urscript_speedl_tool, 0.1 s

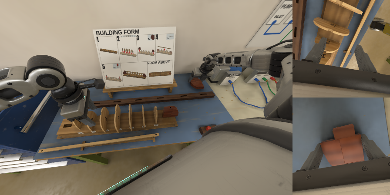R 362 487 544, -1 97 26, 100 1 1, 81. L -214 345 185, 4 100 3, 24 2 -97, 64. Base. Head -25 52. Camera 505, 0 78 62, 100 0 0

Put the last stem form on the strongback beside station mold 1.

speedl(in_tool([0.032, 0.010, -0.171, 0.00, 0.00, 0.00]), a=5) # right
rq_move(90) # right
speedl(in_tool([0.103, -0.055, -0.061, 0.26, 0.73, 0.96]), a=5) # left
rq_move(162) # left
set_base([0.000, 0.000, 0.00])
set_head([0.00, 0.00])
